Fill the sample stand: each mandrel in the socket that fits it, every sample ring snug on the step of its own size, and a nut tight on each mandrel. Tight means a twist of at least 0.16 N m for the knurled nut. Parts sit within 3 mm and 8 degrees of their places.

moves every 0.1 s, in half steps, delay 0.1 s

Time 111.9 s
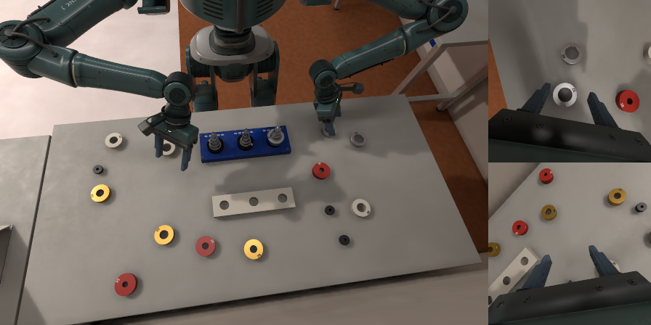C567 R448671322474587457415501552072e390605354 L583690361546586480460500408072e624611392

R414520562502520502500e436508563
R416524560502520500500e439506569
R423532557500518500500
R436542549500516500500
R454548535502512500500
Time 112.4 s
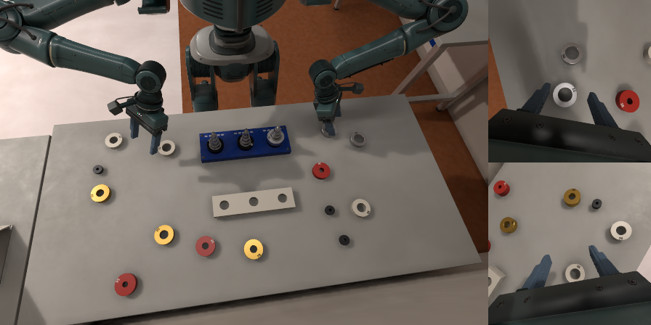C567 R428678337468587462424500565072e377607369 L583690361546586480460500408072e624611392

R476544517502506502500
R489534507500502502500
R498518502
hold
hold
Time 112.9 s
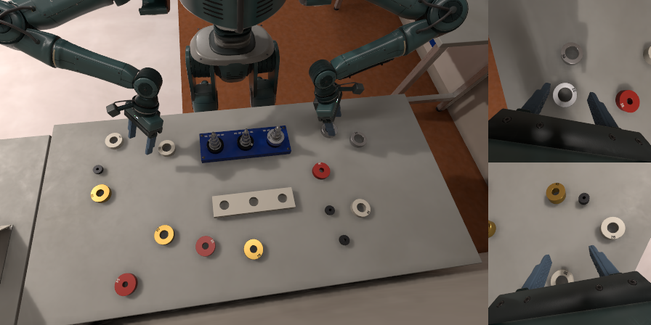C567 R423686340466587464427500568072e374610374 L583690361546586480460500408072e624611392

L502514502
L502526504
L501536506
L502542504
L502538502
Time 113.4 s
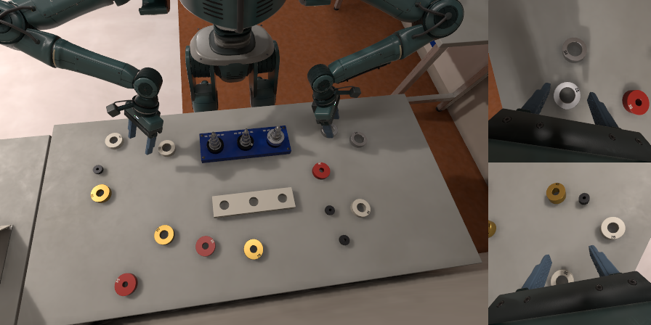C567 R423686340466587464427500568072e374610374 L583697362546586480460500408072e623615391

L500528502
L498514502
L500504500
hold
L500500500500500500473
L500500500
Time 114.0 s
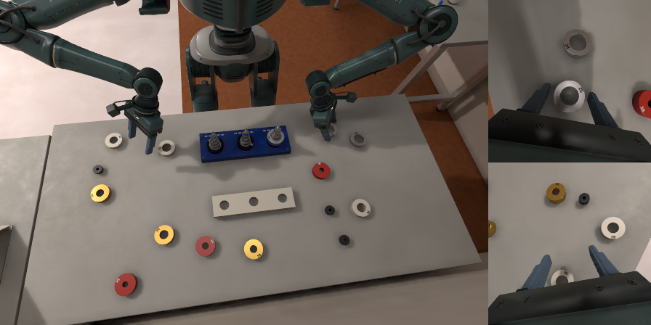C567 R423686340466587464427500568072e374610374 L583701362546586480460500408071e622617390

hold
hold
hold
hold
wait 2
R520500502500506500500 L498486498500506500500
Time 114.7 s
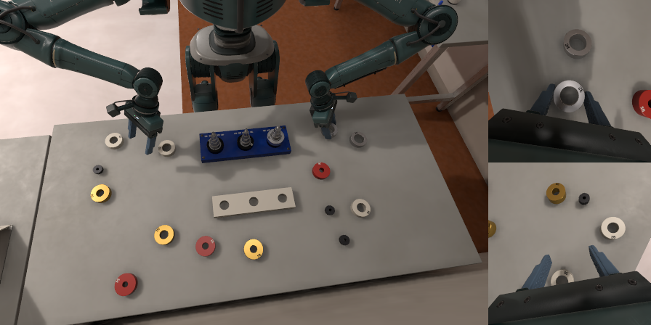C567 R423686340466587464427500568072e374610374 L583701362546586480460500408055e622617390

R540502505500512500500 L495470495500512500500e508478503
R557504509500520500500e555518426 L481454488500520500500
R563506510500524500500 L464444482500528500500
R550514506502518500500 L447438471500530500500
R528522505502510498500 L434436466500528500500
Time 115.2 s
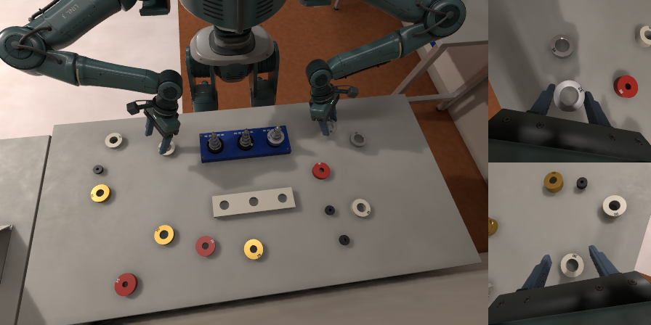C567 R437688342460586470439500579072e388616357 L576688358541586471442500418055e621611388

R510516501 L428438463500528500500
R502506500 L424440463500530500500e461470441
L422444462500530500500e453466438
L419448466500530500500e449470441
L415454472500532500500e448478445
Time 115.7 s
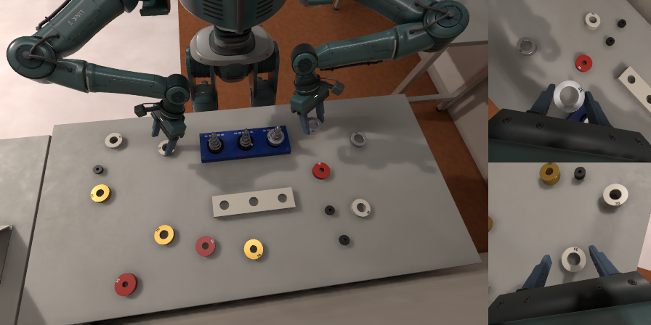C567 R438690342460587471440500580072e389617356 L554672348532587461422501437055e610603372

L410460475500534500500e442480449
L406470481498534502500e436484450
L405478489500534502500e435486454
L402486496500532500500e425496455
L401496500500530500500e418504458
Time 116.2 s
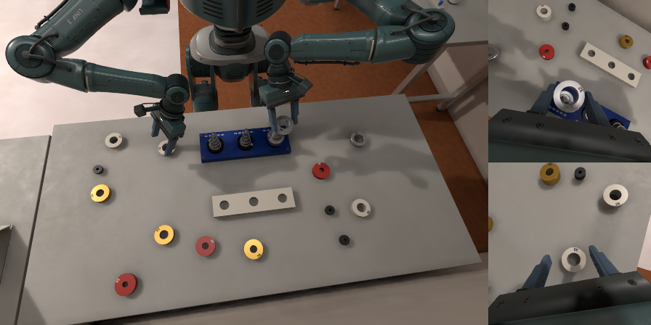C567 R438690342460587470440500580072e389617356 L528664344518587453406501465055e591600358

L401504502500530500500e418508464
L405510505500528502500e423508471
L433524506500522502500e448516482
L462534501500516502500e471518490
L484546500500508502500
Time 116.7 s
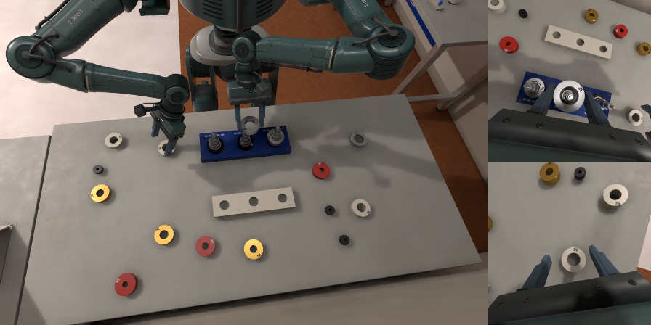C567 R438690342460587471440500580072e389617356 L507669345507587450401500487055e574603351

L496552502
L500556502
L502556500
L502546500
L500532502
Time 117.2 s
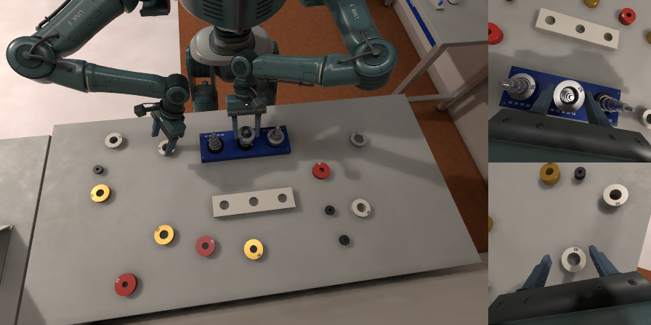C567 R438690342460587470440500580072e389617356 L507684345506586450401500488055e572612351

L500516502
hold
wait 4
L498500500
L498504502
L498506502
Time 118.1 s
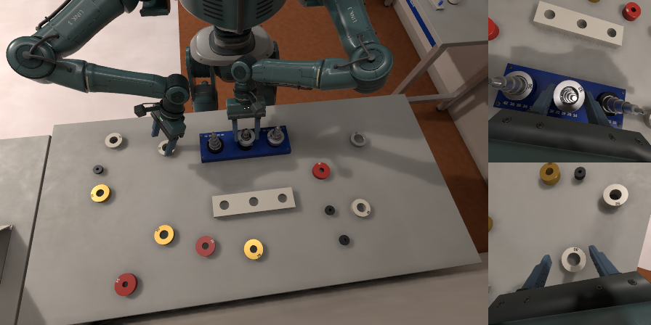C567 R438690342460587471440500580072e389618356 L506686345506586450401500488055e572614351

L500508500
L500510500
L500510500
L500510500
L500508500
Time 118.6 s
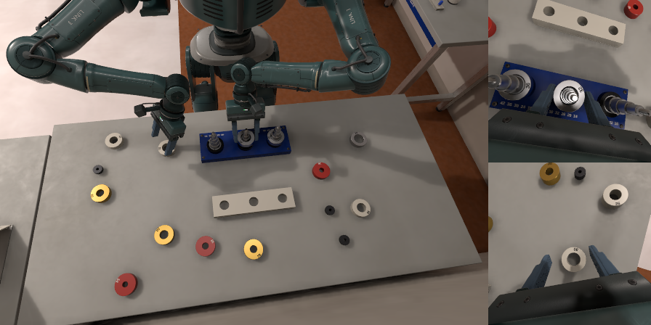C567 R438690342460587470440500580072e389618356 L506688345506586450401500488055e572615351

L500508500
L500508500
L500510500e496498500
L500510500
L500510500
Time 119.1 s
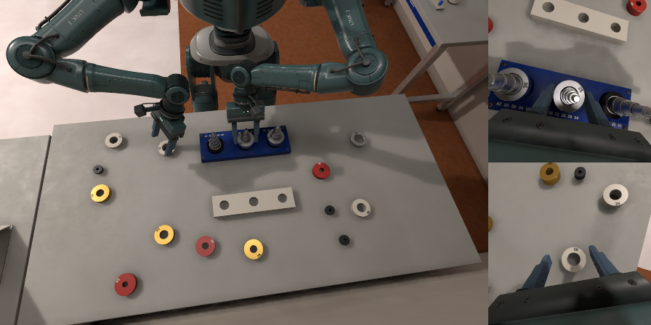C567 R438690342460587470440500580072e389617356 L506691345506586450401500488055e571616352

hold
L500500500500500500500
hold
hold
hold
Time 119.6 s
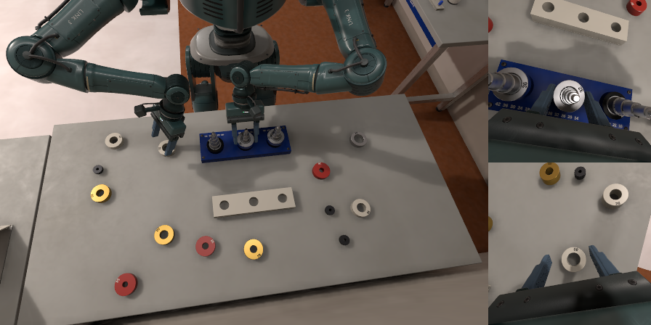C567 R438690342460587470440500580072e389617356 L506691345507586449401500488055e570616351

hold
L500500500502500500500
R500502500 L502500500502500500517
R502512504
R503524506
R505536507
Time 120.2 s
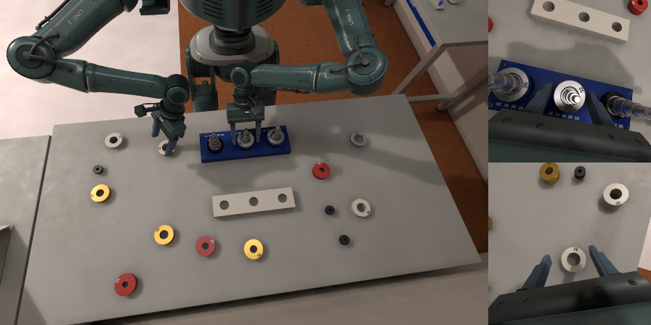C567 R438692343460587470440500580072e390619356 L506691345506586450401501488072e571616352

R503542506 L500498500
R501538506 L500482500
R502528502500500500472 L500458500
R502516500 L500434500
R500506500 L500418500
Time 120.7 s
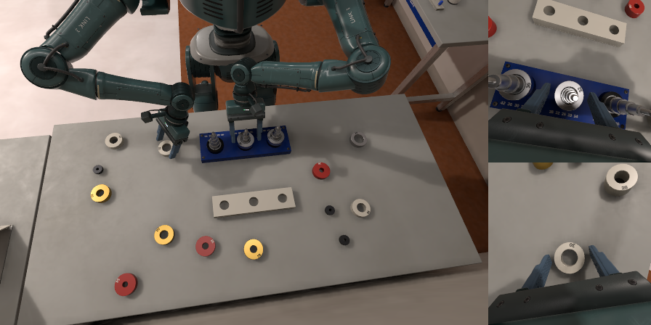C567 R439701344460587470440500580065e392624356 L506685345506587450401500488072e572611351

L500426500500502500500e508454499
L500448498e508460499
L500474498
L500492500
hold
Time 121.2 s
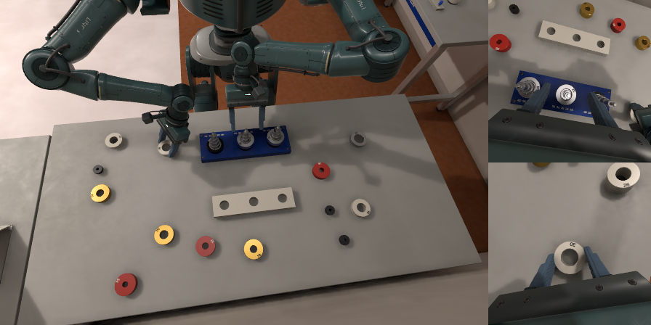C567 R439702344460587470440500580054e392624356 L506670345506587451401500489072e574604351

hold
R502486498500494500500 L521498496500496500500
R506468497500486500500e494478497 L545496493500492500500
R525452491500478500500e503472488 L574492491500488500500
R544444483500472500500e517472478 L594492489500486500500
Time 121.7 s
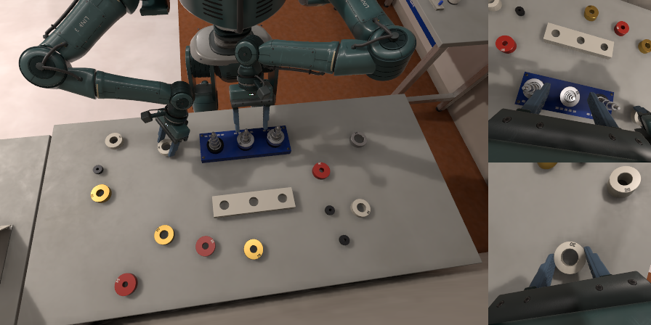C567 R440697343463587468435500576054e392620355 L513670344508587451401500485072e583602354

R566442474500470500500e536476466 L606494491498484500500
R578442469500472500500e551476458 L610496493500482500500
R584444468500470500500 L612498493500480500500
R586446468500468500500 L611500495500478500500
R590448473498468500500 L611504499500478498500e579494582
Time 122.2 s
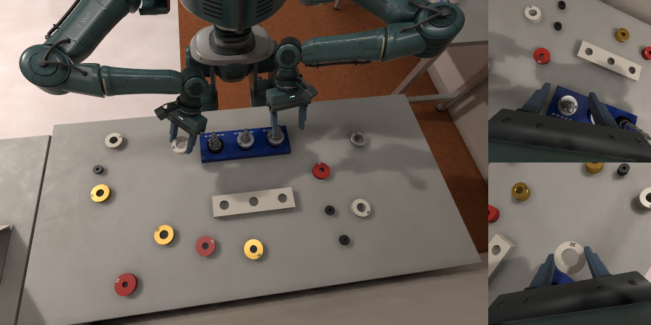C567 R457683336472587460418500557054e402614347 L540668342515587452405500470072e605599367

R591450477498468500500 L611508501500478498500e570494587
R595454483500468500500 L608514505500476500500e563506592
R598460492500466500500 L608520509500474500500e555508593
R600468502500464498500 L607530515500474500500
R599472512500464498500 L603534518500474500500
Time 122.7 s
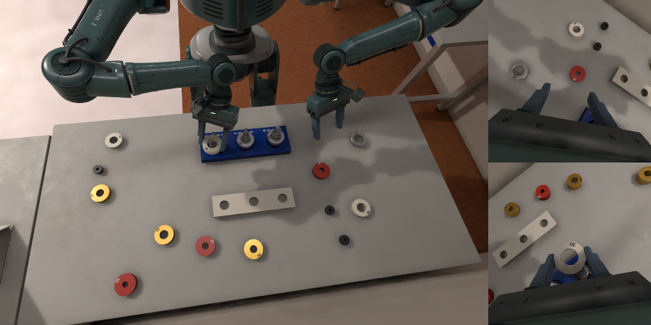C567 R486669331487587452403499526054e424607337 L573672343526587457415500448072e627601397

R596478524498464500500e572484487 L600540524500476498500
R595488534498464500500e576488491 L598544526500480498500
R596494542500466498500e581496498 L592546525498482500500
R595498548500470498500 L584546522500482500500
R593504549500470498500 L559540515500486498500
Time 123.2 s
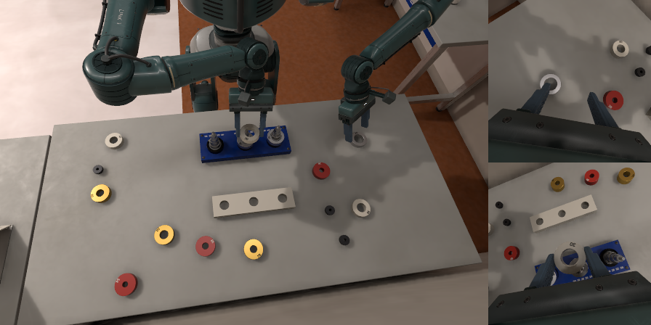C567 R513665339503587450400500493054e446605335 L600684350534587463427500432072e632604418

R587512547500472500500 L533532510500490498500
R562522536500478500500 L514518504
R538536521500482498500
R515552508
R504560502
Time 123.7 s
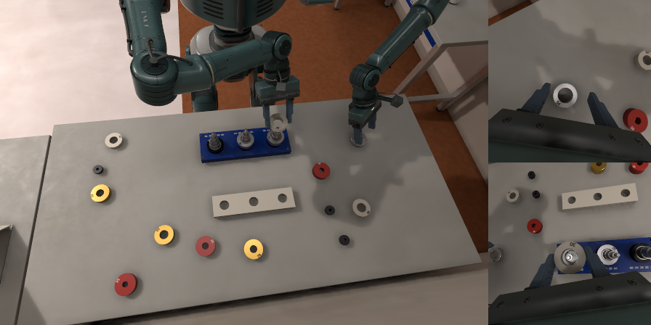C567 R530671348514587452404500472054e459611338 L607690351537586466431500427072e632605419

R500554500
R500542500
R500522500
R500506500
hold
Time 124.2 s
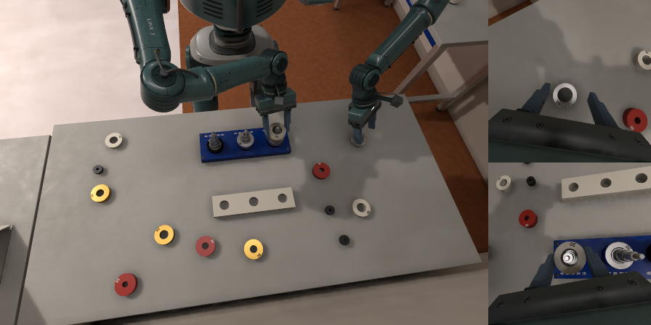C567 R530682348514587452404500472054e460616339 L607690351537586466431500427072e632605419

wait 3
R500500502
R502504502
R502508500
R500508500
R500508500
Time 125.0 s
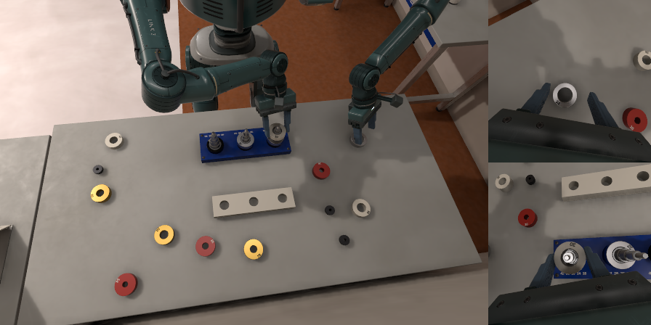C567 R530684348514587452404500472054e460617339 L607690351537586466431500427072e632605419

R500510500
R500510500
R500510500
R500510500
R500510500
